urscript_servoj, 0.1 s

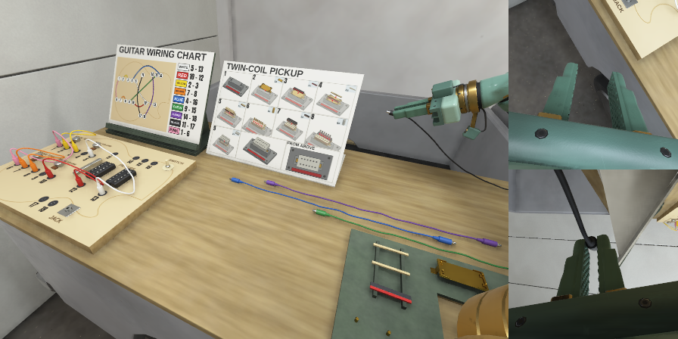R joints 120 102 -93 60 -69 78 -102, 427 -728 183, 87 20 -46, -34 90 -26, 10. L joints 123 46 -88 114 107 -92 83, 561 152 216, 59 -17 -79, -27 -96 0, 32. Torso joints 245. Base. Head -38 34. Camera 177 -55 418, 65 -51 -56, -62 -79 0
servoj([2.0871, 1.7835, -1.6194, 1.0446, -1.2018, 1.3630, -1.7799]) # right
rq_move(231) # right
servoj([2.1383, 0.7987, -1.5435, 1.9970, 1.8588, -1.5982, 1.4557]) # left
rq_move(180) # left
set_torso([0.245])
set_base([0.000, 0.000, 0.0000])
set_head([-0.6644, 0.5936])

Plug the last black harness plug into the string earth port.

servoj([2.0844, 1.8247, -1.4994, 1.1065, -1.2599, 1.4244, -1.8383]) # right
rq_move(255) # right
servoj([2.1365, 0.7984, -1.5439, 1.9962, 1.8577, -1.5970, 1.4550]) # left
set_head([-0.6619, 0.5941])
